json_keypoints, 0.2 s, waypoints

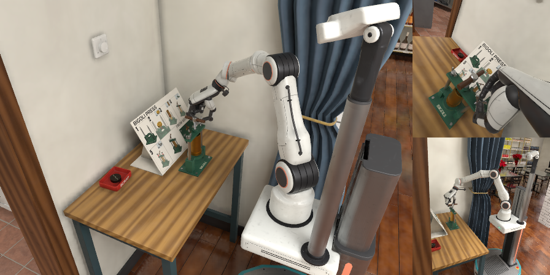R 585 -317 1067, 1 1 -100, 94 34 1, 4, tips 25 47 154, 26 80 156, 9 64 89, -14 61 80, -31 59 73. Base. Camera -30 911 1889, 36 -75 -55, -90 -43 0
{"arm": {"points": [584.0, -318.7, 1187.1, 573.8, -321.3, 1067.0, 596.2, -313.1, 1067.3], "thumb": [25.2, 46.7, 154.5], "index": [26.1, 79.9, 156.5], "middle": [9.2, 63.6, 89.5], "ring": [-14.1, 60.8, 79.7], "little": [-31.0, 58.9, 72.6]}, "base": [0.0, 0.0, 0.000]}

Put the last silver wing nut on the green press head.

{"arm": {"points": [584.0, -319.8, 1179.5, 575.4, -321.1, 1059.4, 594.2, -314.3, 1059.7], "thumb": [25.7, 51.1, 152.6], "index": [26.9, 75.7, 154.4], "middle": [9.1, 63.6, 89.7], "ring": [-14.4, 60.8, 79.5], "little": [-30.5, 59.2, 72.3]}}
